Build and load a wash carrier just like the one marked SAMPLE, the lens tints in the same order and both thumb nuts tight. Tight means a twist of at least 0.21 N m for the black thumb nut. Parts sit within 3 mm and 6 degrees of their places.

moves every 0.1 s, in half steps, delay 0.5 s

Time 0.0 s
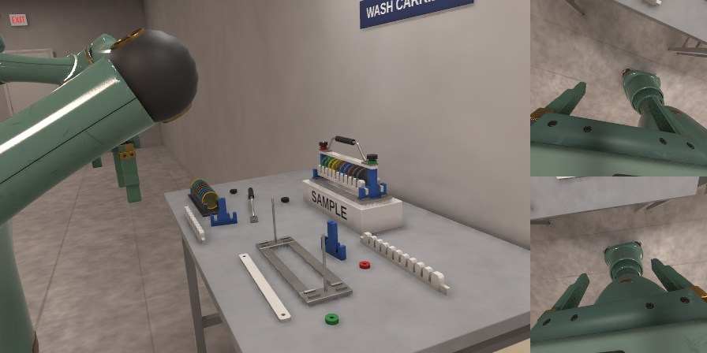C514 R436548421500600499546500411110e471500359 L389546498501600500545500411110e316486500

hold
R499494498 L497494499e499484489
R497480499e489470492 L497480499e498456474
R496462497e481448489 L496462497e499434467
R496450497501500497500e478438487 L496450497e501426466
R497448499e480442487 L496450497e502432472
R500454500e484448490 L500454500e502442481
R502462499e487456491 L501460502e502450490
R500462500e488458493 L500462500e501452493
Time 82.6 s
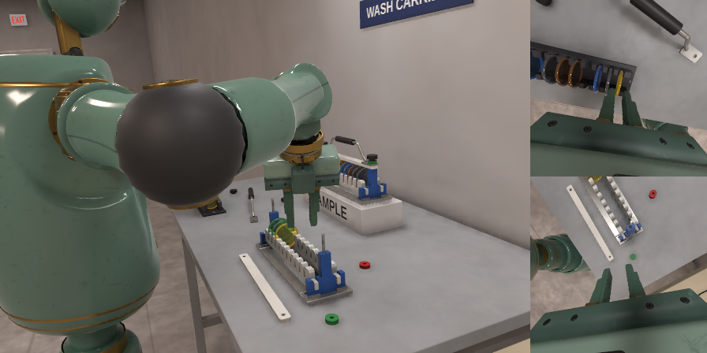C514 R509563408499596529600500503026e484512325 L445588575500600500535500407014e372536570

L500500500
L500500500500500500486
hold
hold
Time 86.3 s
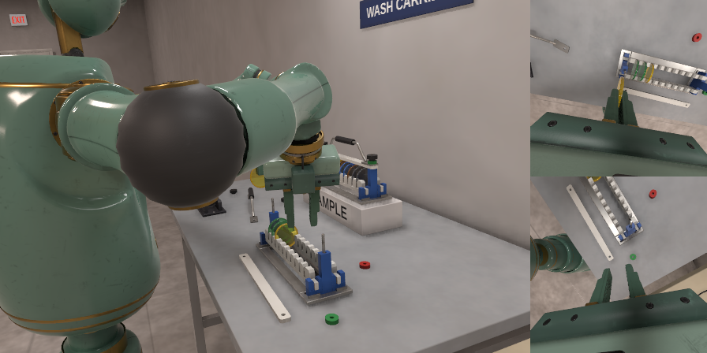C514 R509563409499596529600500503026e484513325 L493560494500600501535501406004e441523545

L506562490496502497500
L500534500
L499512503499500498500
hold
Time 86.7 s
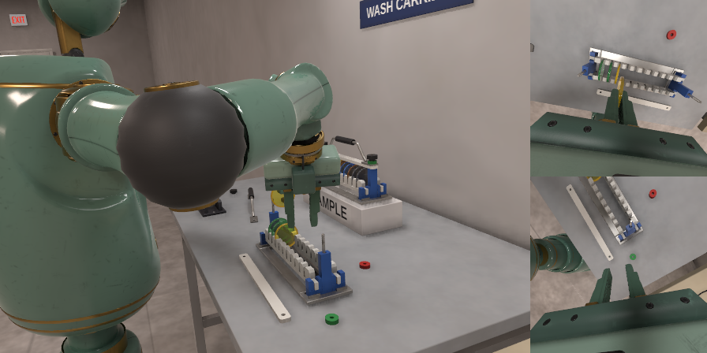C514 R509563408499596529600500503026e484513325 L505570475499600501535501406004e453528525

hold
L498514501500498500500
L498530501
L498534501e491528491
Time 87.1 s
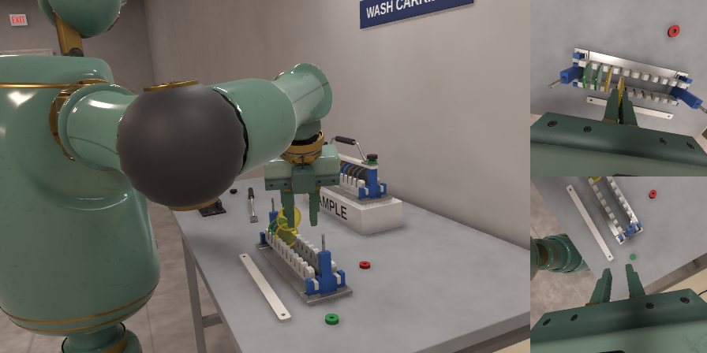C514 R509563409499596529600500503026e484513325 L506581473500600500534500406004e452537520

L500530500
L499530498
L497530499
L498526501
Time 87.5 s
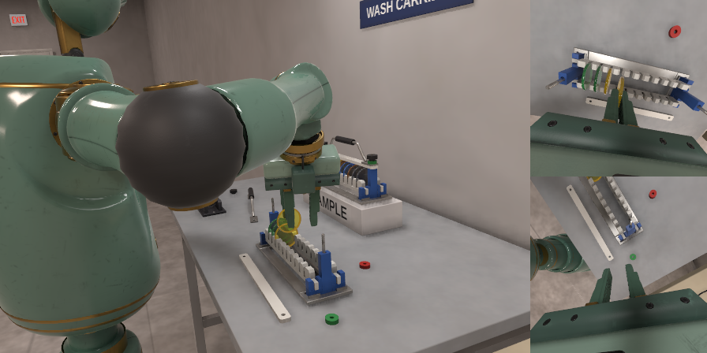C514 R509563408499596529600500503026e484513325 L506583473501600500535500406004e452538520

L500524500
L500514500
hold
hold
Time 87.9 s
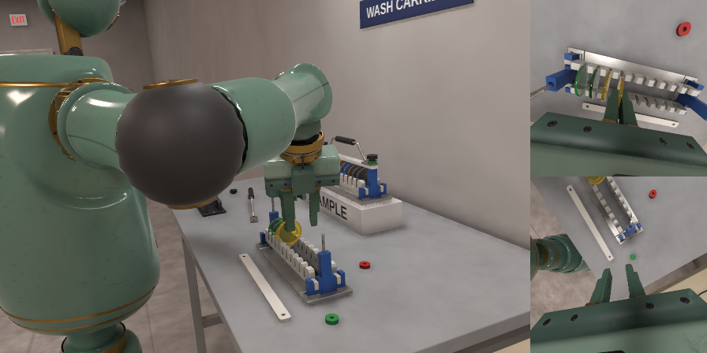C514 R509563408499596529600500503026e484512325 L506590473501600500535500406004e450543518

L498504501500500500514
L498504501500500500510
hold
hold
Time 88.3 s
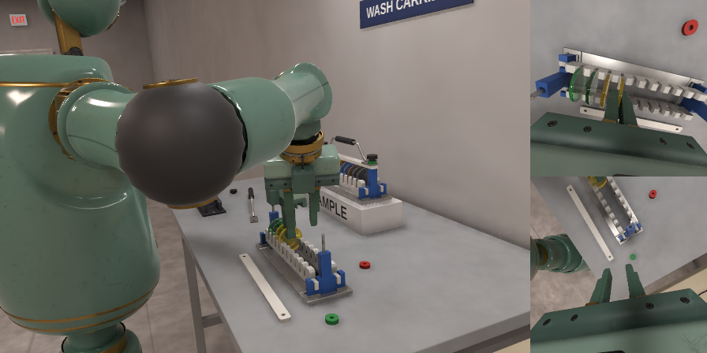C514 R509563408499596529600500503026e484512325 L506594473501600500535500406004e450546517

L499494498
L499476498
L498458501
L496452506
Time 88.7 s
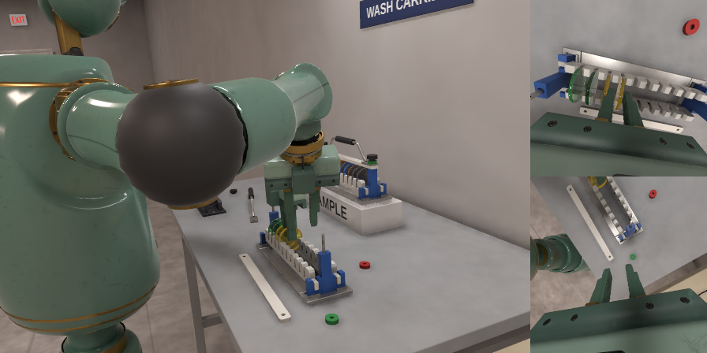C514 R509563408499596529600501503026e484512325 L506594473501600500535500406014e449546517

L488460512
L469474533
L450486556e470502571
L433494576e452508588
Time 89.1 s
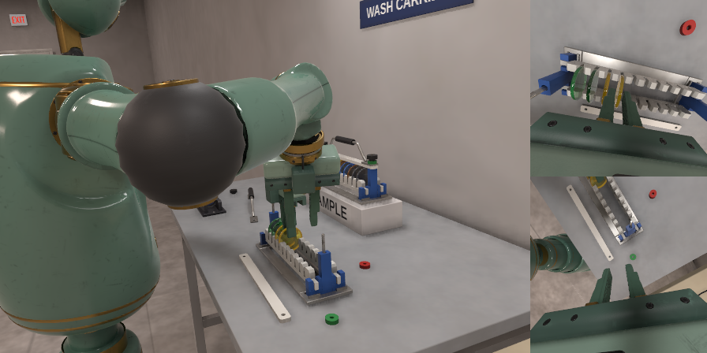C514 R509563408499596529600500503026e484512325 L506591473501600500535500406014e450545518

L424498589e438506595
L419500598501498502500e425502597
L420500600e418500592
L423500601e412500584
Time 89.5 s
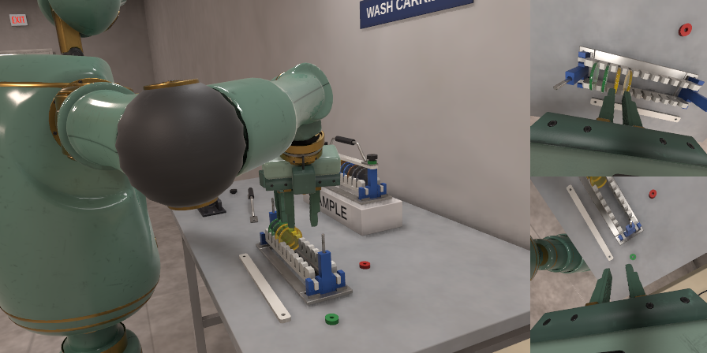C514 R509563408499596530600501503026e484512325 L502584478501600500535500406014e449540524

L426500603e406498576
L428500607e399498566
L431500608e394494557
L434498611e394490548
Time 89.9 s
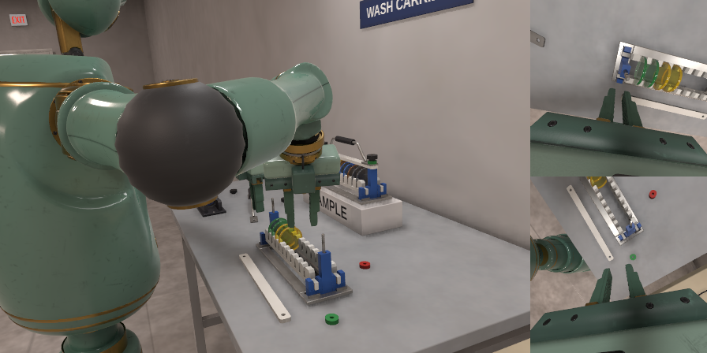C514 R509563408499596530600501503026e484512325 L486583497502600500536500407014e437542544

L437500612e394488539
L440500612e396488529
L442500613
L443500615
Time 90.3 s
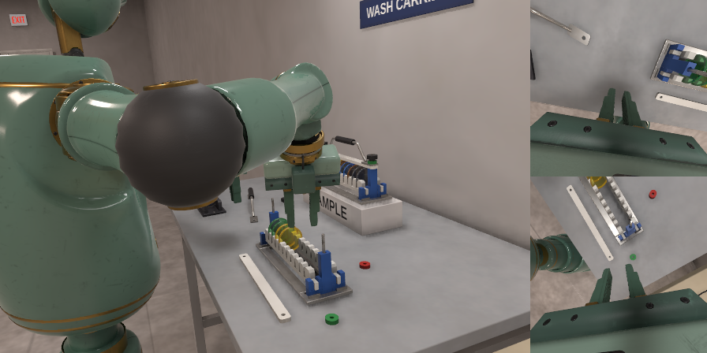C514 R509563409499596530600501503026e484513325 L470583518502600500536500407014e416542560

L446498616
L450498616501498502500
L453500617
L456500618
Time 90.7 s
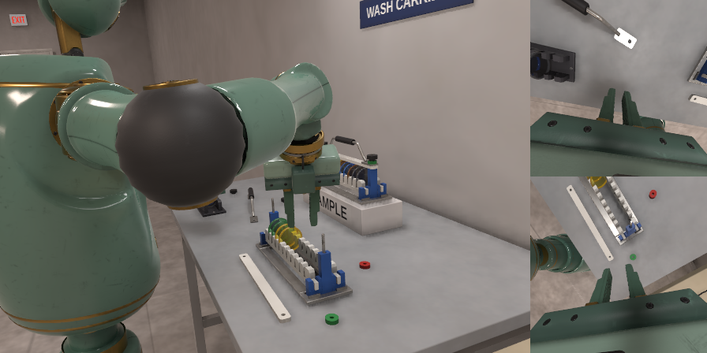C514 R509563409499596530600500503026e484513325 L457583542502600500536499407014e393540568

L458498617
L463498610
L468498598
L475498580
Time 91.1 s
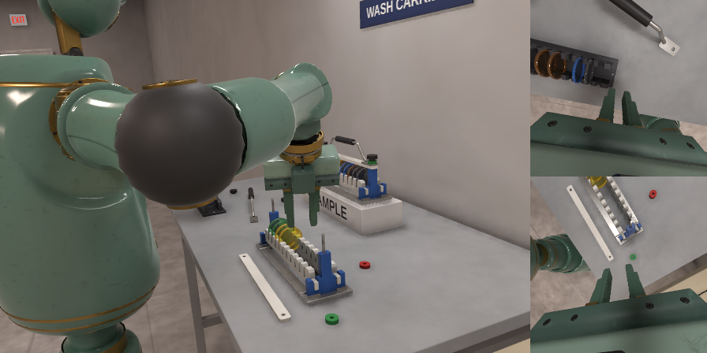C514 R509563408499596529600500503026e484512325 L446582567501600500536500407014e375534571

L483498560
L491500531
L498500510
hold
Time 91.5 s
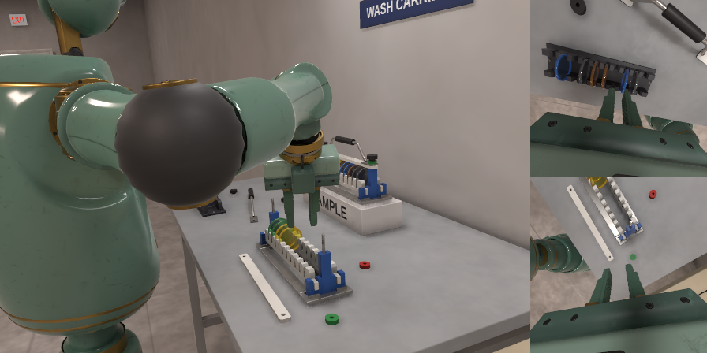C514 R509563409499596529600500503026e484512325 L437582591501600500536499407014e368530571

hold
L500520500
L500540500
L500552500
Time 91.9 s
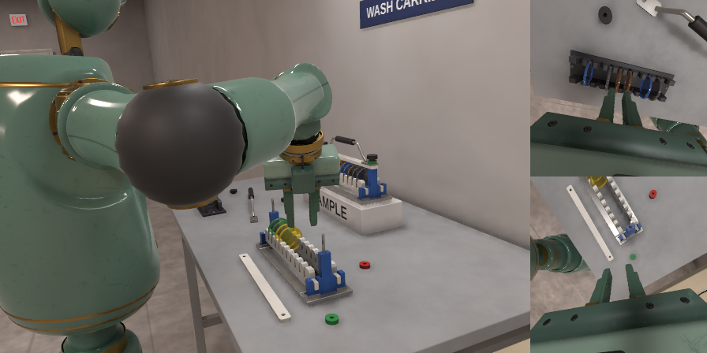C514 R509563409499596529600500503026e484512325 L434582601501600500536500407014e368530571

L499552498
L499546498
L498536501
L500520500
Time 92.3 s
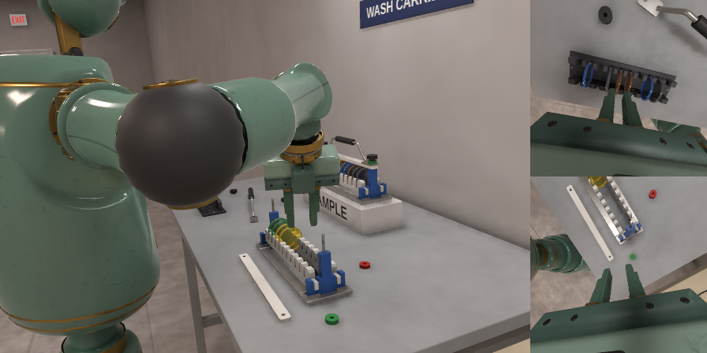C514 R509563408499596529600500503026e484512325 L434585601501600500536500407014e368530571

hold
L499500498
L499500498501500502486
hold
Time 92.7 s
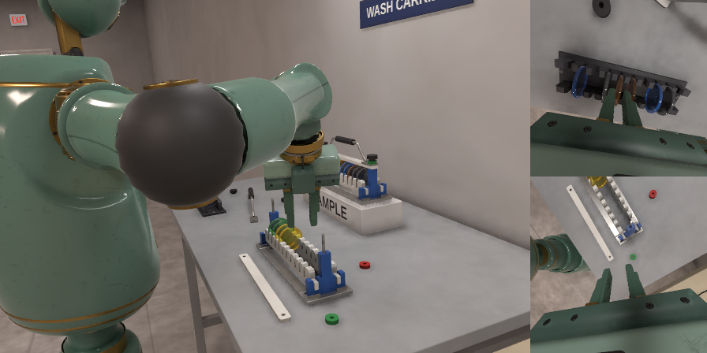C514 R509563409499596529600500503026e484512325 L434595602501600501537500407014e369534570

L500498500
hold
L500496500
L500480500
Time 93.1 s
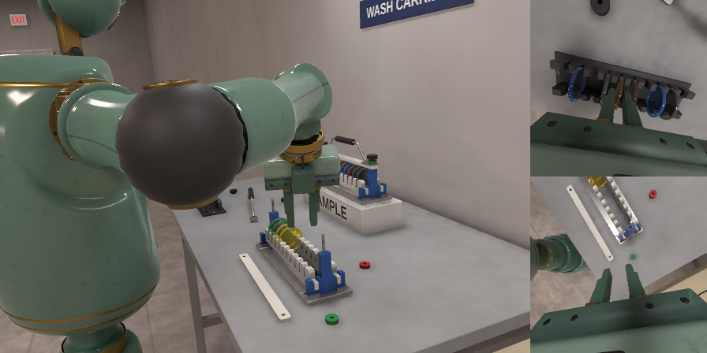C514 R509563408499596529600500503026e484512325 L434597601501600501536500407014e369535570

L500460500
L500444500
L500438500
L498444501
L500458500
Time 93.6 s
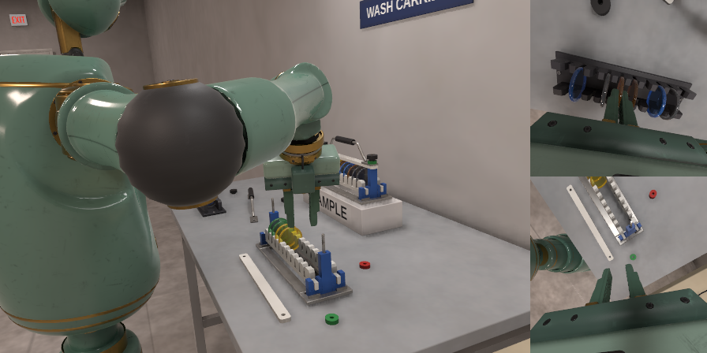C514 R509563409499596529600500503026e484512325 L434597602500600501536501407004e369535570

L500478500500500500500
hold
hold
L505478491
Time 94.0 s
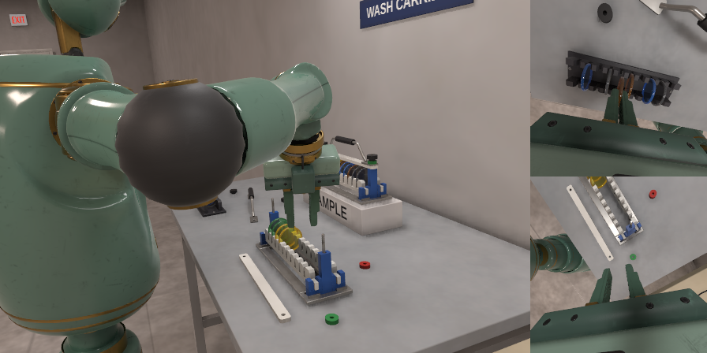C514 R509563408499596529600500503026e484512325 L434585602501600501536501407004e368531571

L513458476
L527450446
L543454421
L554462402
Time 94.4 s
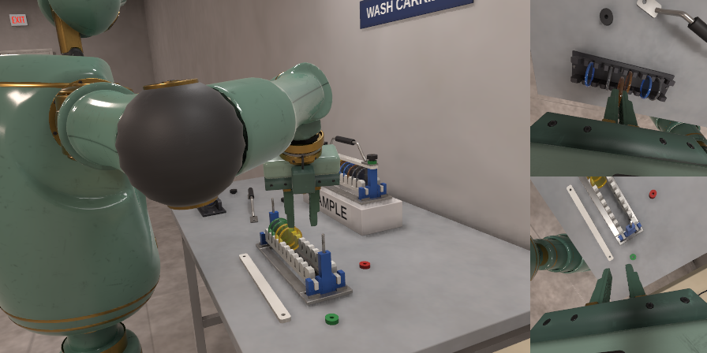C514 R509563409499596529600500503026e484512325 L434581602501600501536501407004e368530571

L558470391
L559478388
L560482388e567510500
L562484387
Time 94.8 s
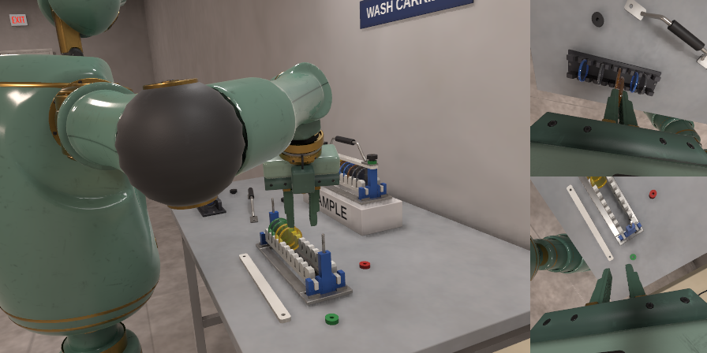C514 R509563409499596529600500503026e484512325 L439573594501600502536501407004e369528572

L562484387499502498500
L560484388
L558484387
L560484388e598492474
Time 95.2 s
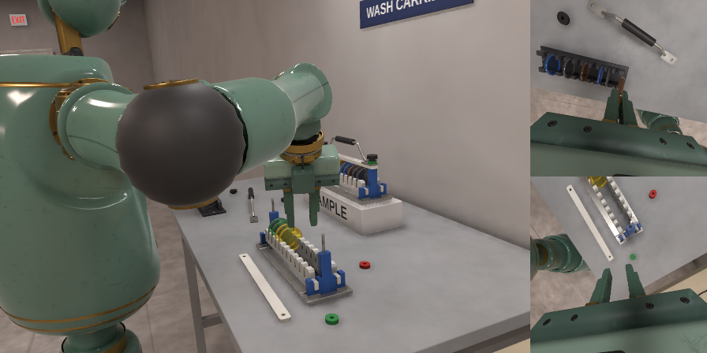C514 R509563409499596529600500503026e484512325 L451567571500600502536501407004e378527573

L560486388e601492465
L560486388e599488457
L559484388e598484449
L559484388e594482442
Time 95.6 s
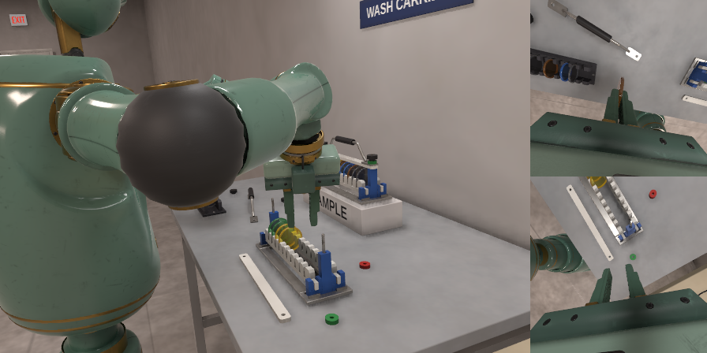C514 R509563409499596529600500503026e484513325 L464564547501600502536501407004e396527571

L559486388e591484432
L560486388e587484423
L560486388e581486415
L560494388e573494408
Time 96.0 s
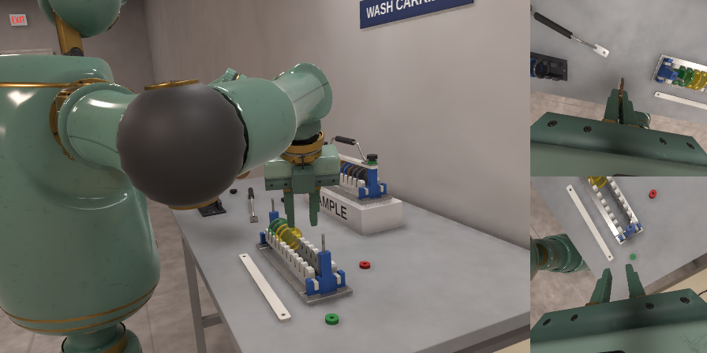C514 R509563409499596529600500503026e484513325 L477561523500600502536501407004e418525564

L560506388e565504401
L557530394e553522400
L552552403e539544403
L540576427e522560422
